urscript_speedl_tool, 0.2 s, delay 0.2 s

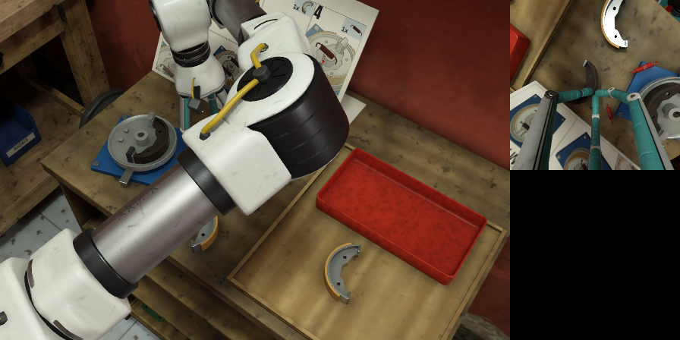R -63 808 652, 17 98 -9, -87 19 46, 3, tips 0 -11 200, 4 5 199, -5 5 199. Base. Camera 858, 0 81 59, 100 0 0

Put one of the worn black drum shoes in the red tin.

speedl(in_tool([-0.001, -0.115, -0.135, 0.04, -0.01, -0.05]), a=5)
rq_move(255)
set_thumb([0.000, 0.000, 0.000])
set_index([0.000, 0.000, 0.000])
set_middle([0.000, 0.000, 0.000])
set_base([0.000, 0.000, 0.00])
